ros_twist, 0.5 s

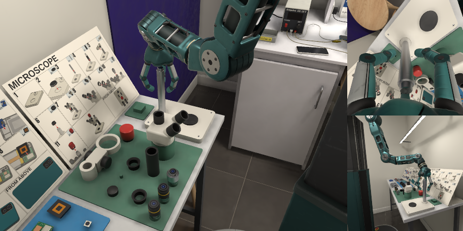R 477 -105 134, 0 0 -100, -60 80 0, 48, tips 0 -32 153, 29 17 152, -28 16 152. Base. Camera -138 462 677, 55 -55 -63, -72 -69 -1

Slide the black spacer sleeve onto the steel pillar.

twist: {linear: {x: -0.001, y: 0.000, z: 0.152}, angular: {x: -0.01, y: -0.01, z: 0.00}}
gripper: {position: 0.049}
thumb: {thumb_x: 0.000, thumb_y: 0.000, thumb_z: 0.000}
index: {index_x: 0.000, index_y: 0.000, index_z: 0.000}
middle: {middle_x: 0.000, middle_y: 0.000, middle_z: 0.000}
cmd_vel: {linear: {x: 0.000, y: 0.000}, angular: {z: 0.000}}
